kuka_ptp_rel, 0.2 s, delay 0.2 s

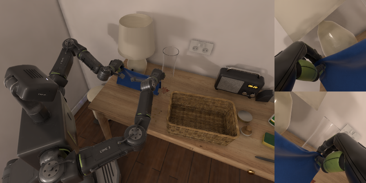R joints 90 0 -86 59 -123 29 -146, 649 192 132, 38 36 -85, 61 59 52, 0, tips 20 48 121, 21 63 127, 3 53 124, -12 50 122, -27 52 109. L joints 122 60 -122 131 37 -107 112, 466 367 130, 34 39 -86, -56 -64 -52, 0, tips 21 -49 120, 20 -63 127, 5 -55 124, -13 -52 122, -28 -53 109. Torso joints 225. Camera 263 -506 863, 23 64 -73, 93 -36 -3

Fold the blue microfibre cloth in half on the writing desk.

; hold
